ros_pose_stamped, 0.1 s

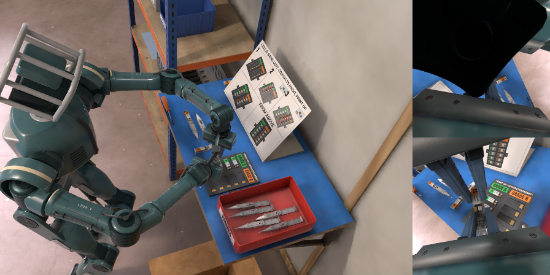R 555 122 91, 19 73 -66, 97 -26 0, 20. L 561 149 129, 1 0 -100, -97 26 -1, 15. Base. Camera 614 -767 1378, -7 61 -79, 98 18 6
right_pose: {position: {x: 0.5547, y: 0.1220, z: 0.0908}, orientation: {x: -0.722, y: -0.554, z: -0.328, w: 0.253}}
right_gripper: {position: 0.0196}
left_pose: {position: {x: 0.5612, y: 0.1486, z: 0.1294}, orientation: {x: -0.608, y: 0.794, z: -0.002, w: 0.005}}
left_gripper: {position: 0.0155}
base: {forward: 0.0000, left: 0.0000, turn_left: 0.000}

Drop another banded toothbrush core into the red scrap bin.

right_pose: {position: {x: 0.5546, y: 0.1221, z: 0.0911}, orientation: {x: -0.722, y: -0.554, z: -0.328, w: 0.252}}
right_gripper: {position: 0.0002}
left_pose: {position: {x: 0.5609, y: 0.1485, z: 0.1297}, orientation: {x: -0.608, y: 0.794, z: -0.002, w: 0.005}}
left_gripper: {position: 0.0005}
base: {forward: 0.0000, left: 0.0003, turn_left: 0.000}
